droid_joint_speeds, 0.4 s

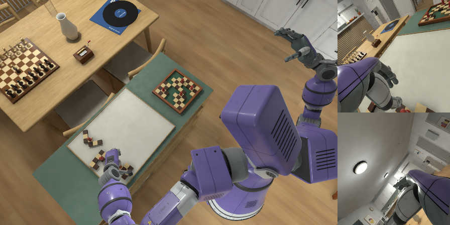R joints 39 42 17 120 -74 50 -120, 413 -200 546, 0 99 16, 97 -4 24, 96, tips 15 -12 123, 21 106 124, 4 106 125, -13 107 122. L joints 89 129 -113 111 109 -21 -31, 167 555 101, 0 0 -100, -99 -12 0, 29, tips 15 -25 125, 24 -69 125, 7 -69 126, -10 -40 66. Torso joints 516. Base. Camera 5 338 1134, 34 -8 -94, -18 -98 2

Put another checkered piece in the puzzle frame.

[0.00, 0.00, 0.00, 0.00, 0.00, 0.00, 0.00, 0.00, 0.000, 0.000, 0.000, 0.000, 0.000, 0.000, 0.000, 0.000, 0.000, 0.000, 0.000, 0.000, 0.45, 0.14, -0.22, -0.29, 0.27, -0.38, -0.75, 0.69, 0.000, 0.000, 0.000, 0.000, 0.000, 0.000, 0.000, 0.000, 0.000, 0.000, 0.000, 0.000, 0.000, 0.000, 0.000, 0.000]
